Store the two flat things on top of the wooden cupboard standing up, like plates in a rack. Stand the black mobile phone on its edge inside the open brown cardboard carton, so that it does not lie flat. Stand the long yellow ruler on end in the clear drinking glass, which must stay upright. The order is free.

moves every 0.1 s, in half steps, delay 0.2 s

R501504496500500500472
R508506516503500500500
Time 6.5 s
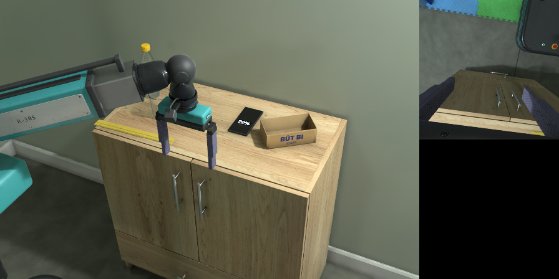C539 R479735519500600500411500545128e461673514

R519512546507500497500
R530520574508500496500
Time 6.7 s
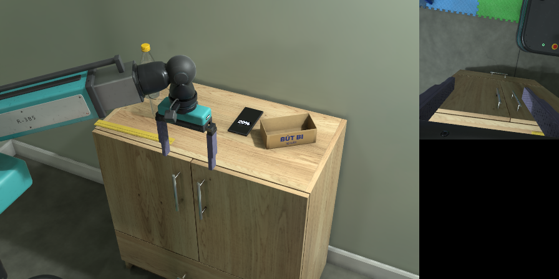C539 R479735519500600500411500545128e461673513

R537524591512500494500
R540526601512500494500
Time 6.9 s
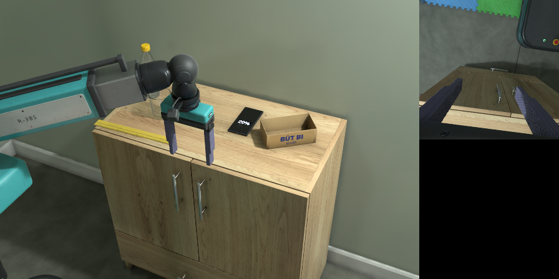C539 R481736525501600503411500545100e462674516

R542526602515500493500
R541526604515500493500
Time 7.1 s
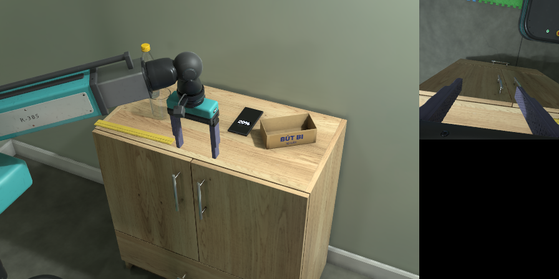C539 R485739536503600507411500546100e465676522

R539526603515498493500
R542524602513498492500
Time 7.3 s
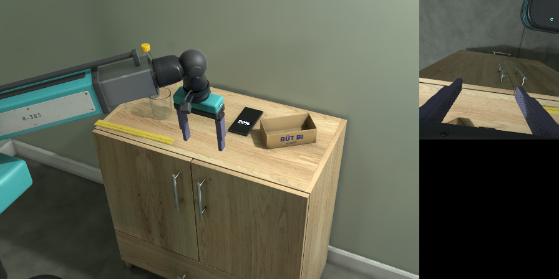C539 R491742550506599512411500546100e469680532

R542524602513500492500
R541524604515500493500
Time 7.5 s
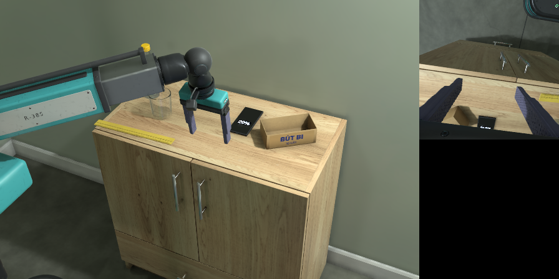C539 R494744558508598516411500545100e470681535

R540526601515500493500
R540526601515500493500
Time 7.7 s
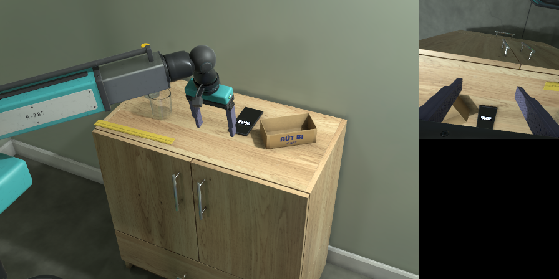C539 R498747569510597520411500545100e473683542

R540526601515500493500
R540524601513500492500
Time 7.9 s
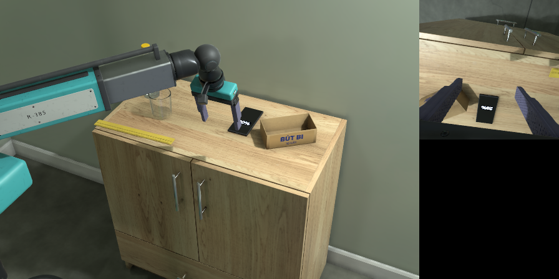C539 R502749580512596525411500545100e476686549

R540524601513500492500
R538522594513500492500
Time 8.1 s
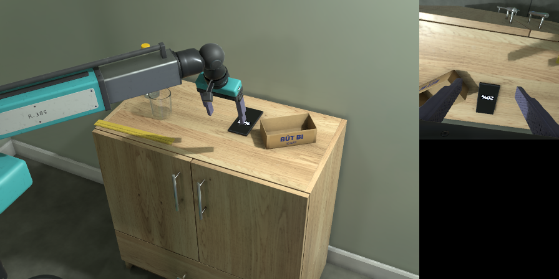C539 R508753593515594530411500545100e480691559

R533520581512500494500
R521514552508500496500
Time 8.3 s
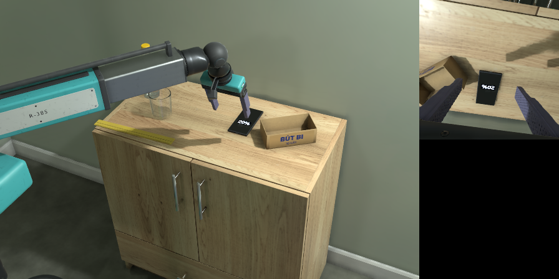C539 R511754602517593533411500545100e482692563

R511506523
hold
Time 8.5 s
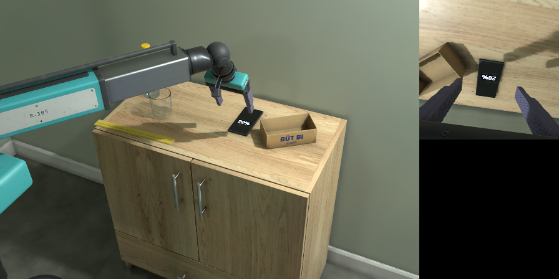C539 R514756610518591537411500545100e484695569

hold
hold
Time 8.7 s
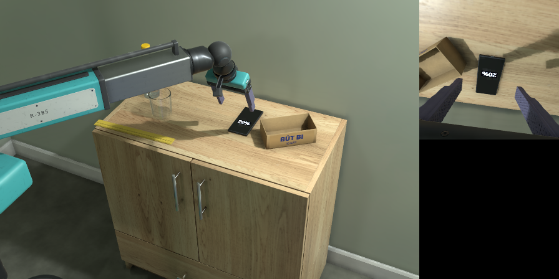C539 R515756611519591537411500545100e485696571

hold
hold
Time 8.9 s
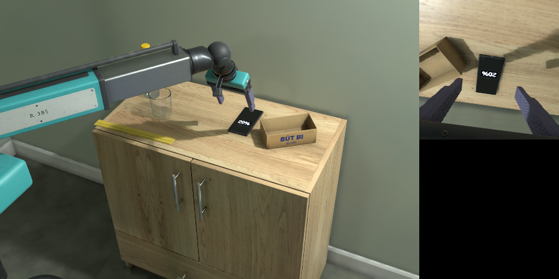C539 R515756611519591537411500545100e485696571

R501502496
R502504494
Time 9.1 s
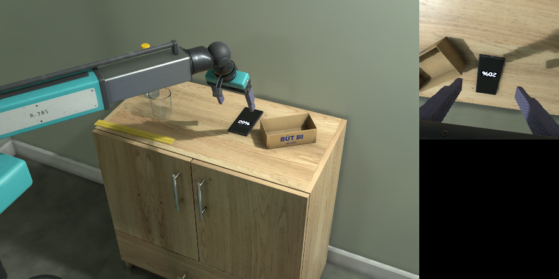C539 R515756611519591537411500545100e485696571

hold
hold
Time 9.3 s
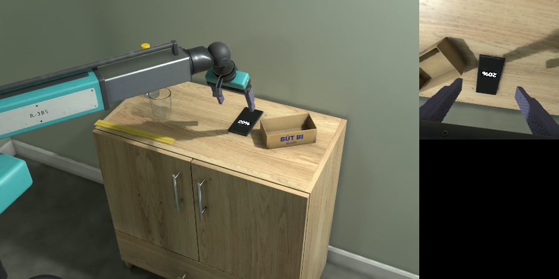C539 R515756611519591537411500545100e485696571

R502506501502500501492
R506530509
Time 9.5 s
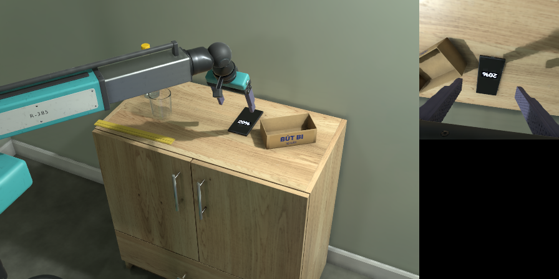C539 R515757610519591537411500545100e485696570

R510558520
R513572527
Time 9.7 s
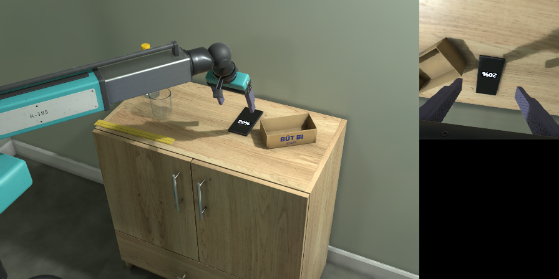C539 R515759611519591538411500545100e485698571

R511568525
R507542515
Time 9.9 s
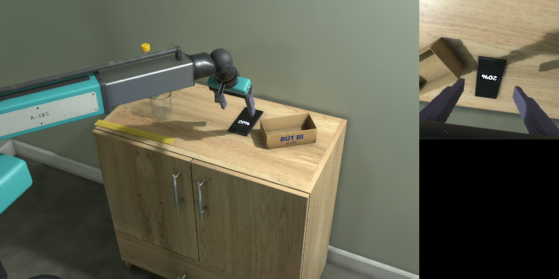C539 R516765613519591538411499545092e486702572

hold
hold
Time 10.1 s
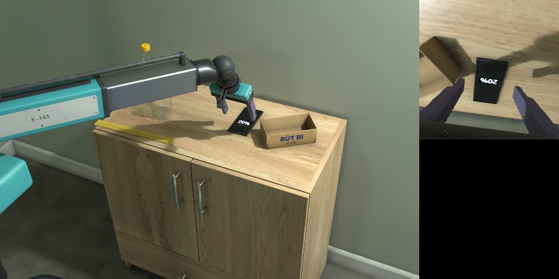C539 R517771616519591538411499545092e487708575

R500502497
hold
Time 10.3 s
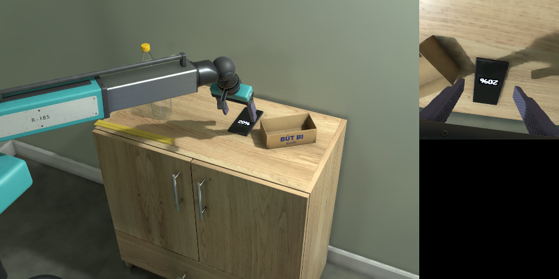C539 R517771617519591538411500545092e488709576

hold
R504528505
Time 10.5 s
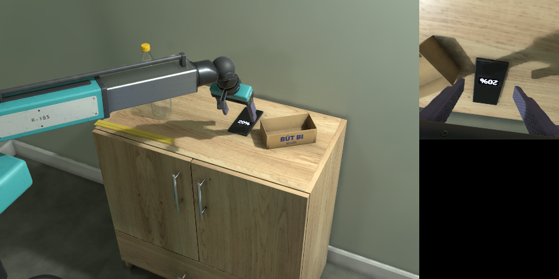C539 R517771616519591538411500545092e488709576

R507552510
R506562512
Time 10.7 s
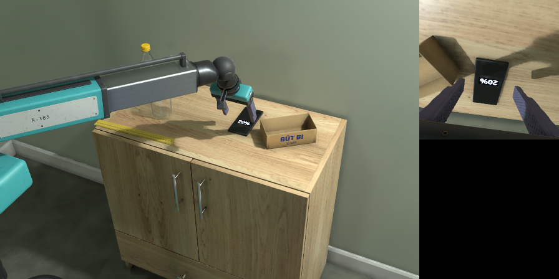C539 R517772617519591538411500545092e487709576

R504554508
R502540504
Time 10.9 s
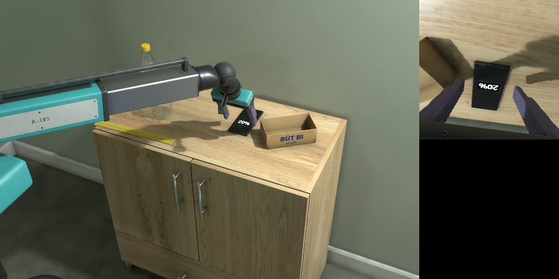C539 R518778618519591538411500545092e488714577

R503526500
R501516498
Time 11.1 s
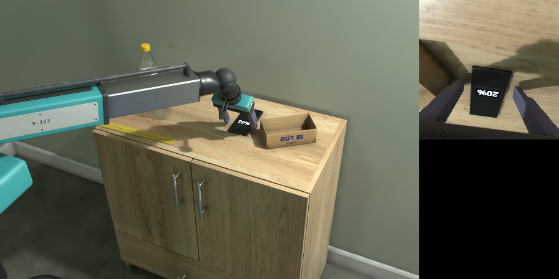C539 R518784619519591538411500545092e489720578

hold
hold
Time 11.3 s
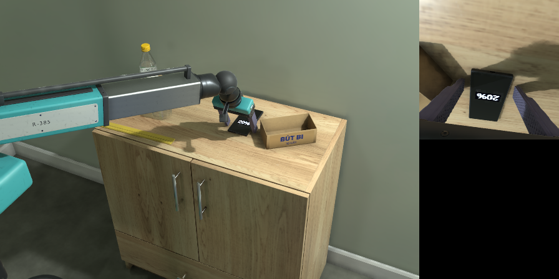C539 R518786619519591538411500545092e489722578

R501504498500500500460
R501504498500500500460
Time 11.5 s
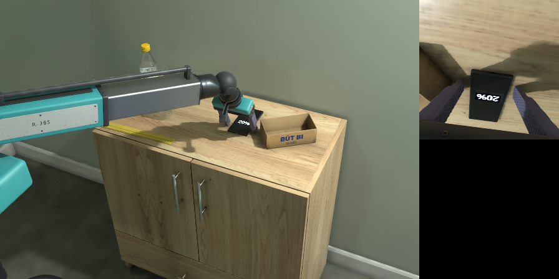C539 R518786619519591538411500545092e489722578

R501504498500500500460
R501504498500500500460
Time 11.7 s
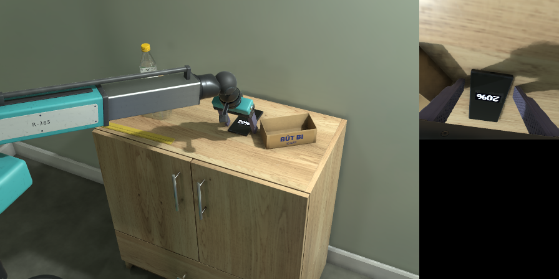C539 R518786619519591538411500545092e489722578

R501504498500500500460
R501504498500500500490
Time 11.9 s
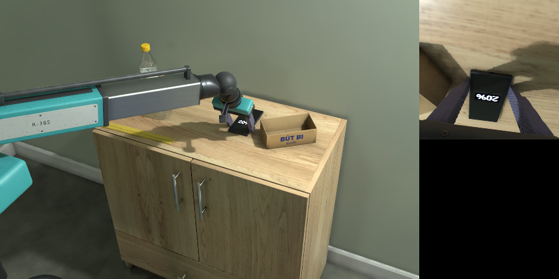C539 R518786619519591538411500545072e489722578

R501504498500500500490
R501504498500500500490
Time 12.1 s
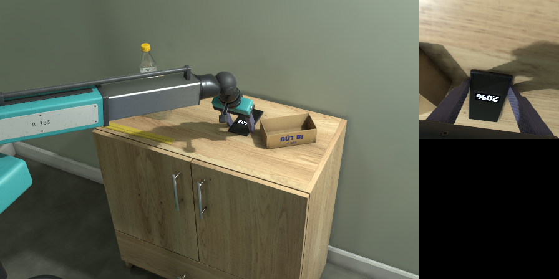C539 R518786619519590538411500545072e489722578

hold
hold
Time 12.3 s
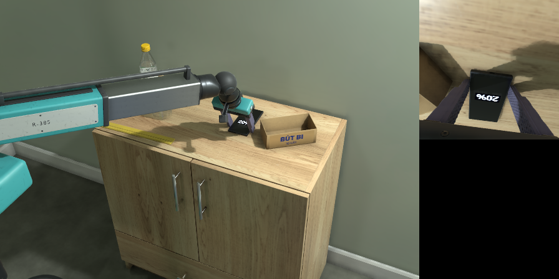C539 R518786619519590538411500545072e489722578

hold
hold
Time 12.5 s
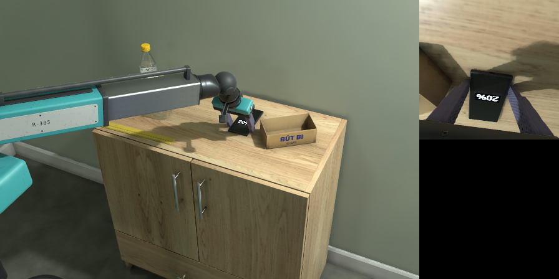C539 R518786619519590538411500545072e489722578

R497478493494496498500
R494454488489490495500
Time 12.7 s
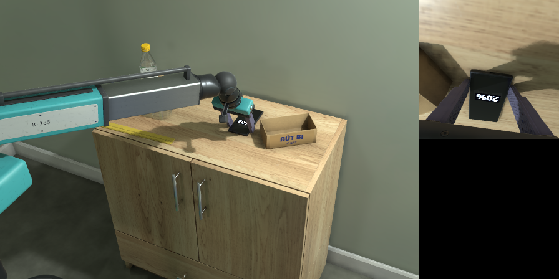C539 R518786619519590538411500545072e489722578

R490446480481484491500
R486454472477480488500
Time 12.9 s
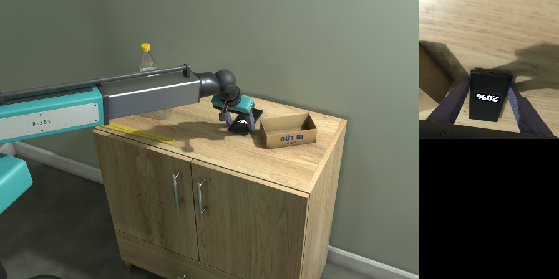C539 R518781618519592535409503542073e488717579

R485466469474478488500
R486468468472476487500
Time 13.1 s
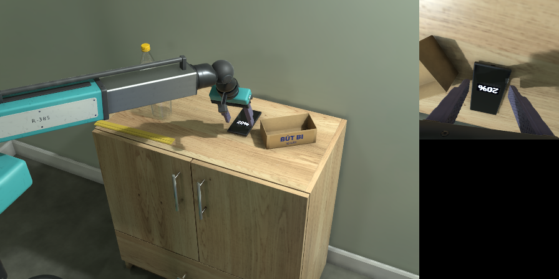C539 R516776615521593529407510535073e485712580

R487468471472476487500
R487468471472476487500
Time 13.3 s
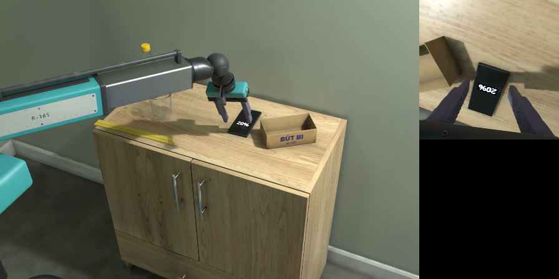C539 R515772612523595521405518525073e482707582

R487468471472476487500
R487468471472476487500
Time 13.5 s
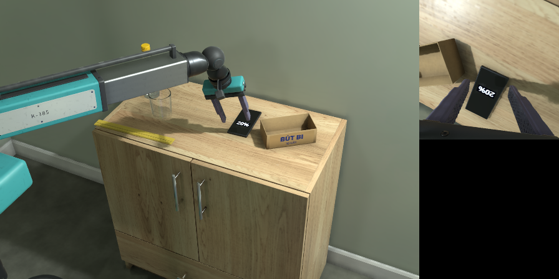C539 R513769609526595514404524515073e479704584

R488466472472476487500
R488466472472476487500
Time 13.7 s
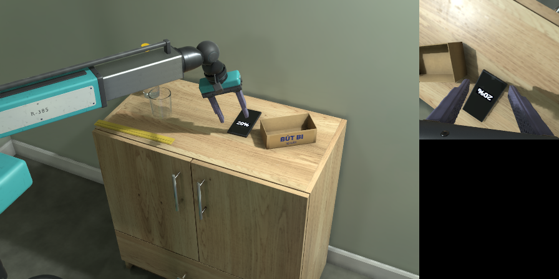C539 R512765606530595507405530503073e475701585

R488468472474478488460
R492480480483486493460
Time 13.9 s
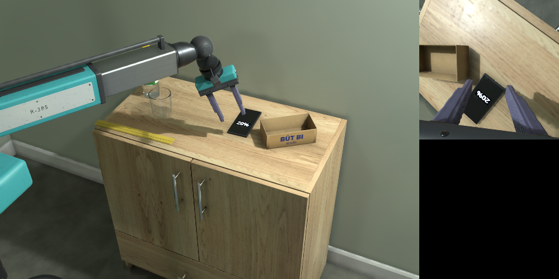C539 R511762604533594502406533494062e473699586

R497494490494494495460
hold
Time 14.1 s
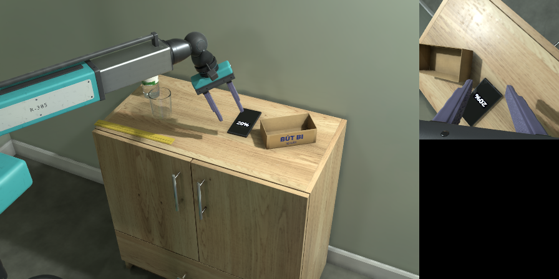C539 R509759601537593496408536484062e469697587

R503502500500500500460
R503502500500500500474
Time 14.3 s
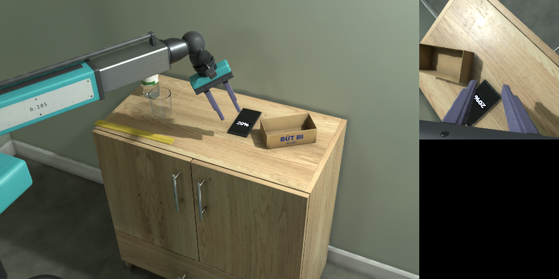C539 R509758601538592495409537482037e468696587

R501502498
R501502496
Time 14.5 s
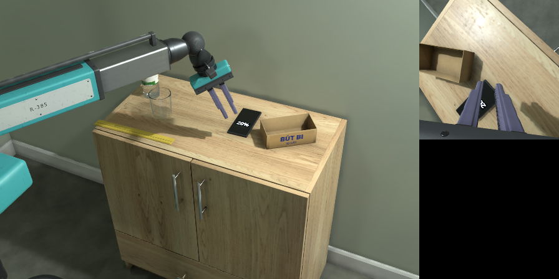C539 R509758601538592495409537482022e468696587

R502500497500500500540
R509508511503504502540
